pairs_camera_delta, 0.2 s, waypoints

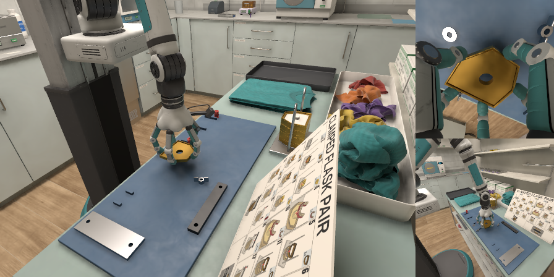R -87 34 746, 4 84 54, -76 38 -53, 84, tips 0 -50 146, 49 -16 146, 31 41 146, -32 38 146, -49 -13 146. Base. Camera 496, -4 -84 -54

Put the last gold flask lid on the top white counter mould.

position x=+2 y=-3 z=+0 rotation rx=-0.1 ry=-1.5 rz=-0.9 grip=-15 thumb thumb_x=+0 thumb_y=+22 thumb_z=-7 index index_x=-32 index_y=+9 index_z=-10 middle middle_x=-26 middle_y=-21 middle_z=-11 ring ring_x=+31 ring_y=-9 ring_z=-9 little little_x=+33 little_y=-10 little_z=-10 | base forward=+0 left=+0 turn_left=+0.0
